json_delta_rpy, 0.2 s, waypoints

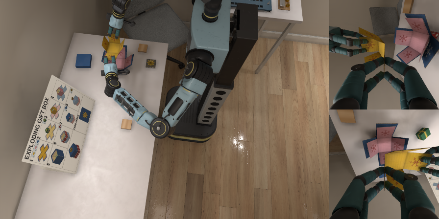R 517 -50 1045, 29 18 -94, -2 98 19, 0, tips 18 -4 130, 19 7 130, -19 6 130, -19 -5 130. L 516 79 1010, 31 -90 -32, -1 33 -94, 0, tips 19 6 130, 19 -5 130, -19 -6 130, -19 6 130. Base. Camera 165 760 2118, 3 -37 -93, -99 -13 2

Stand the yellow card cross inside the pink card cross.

{"right": {"position": {"x": -0.4, "y": 8.1, "z": 1.0}, "rotation": {"roll": -9.0, "pitch": -0.4, "yaw": 0.0}, "thumb": {"thumb_x": 0.0, "thumb_y": 14.0, "thumb_z": -7.5}, "index": {"index_x": 0.0, "index_y": -21.5, "index_z": -12.7}, "middle": {"middle_x": 0.0, "middle_y": -18.3, "middle_z": -10.8}, "ring": {"ring_x": 0.0, "ring_y": 18.1, "ring_z": -10.9}}, "left": {"position": {"x": -0.1, "y": 0.0, "z": 0.5}, "rotation": {"roll": 0.4, "pitch": 0.1, "yaw": 0.0}, "thumb": {"thumb_x": 0.4, "thumb_y": -10.1, "thumb_z": -5.0}, "index": {"index_x": 0.0, "index_y": 18.5, "index_z": -10.6}, "middle": {"middle_x": 0.0, "middle_y": 20.7, "middle_z": -12.8}, "ring": {"ring_x": 0.0, "ring_y": -21.0, "ring_z": -13.0}}}
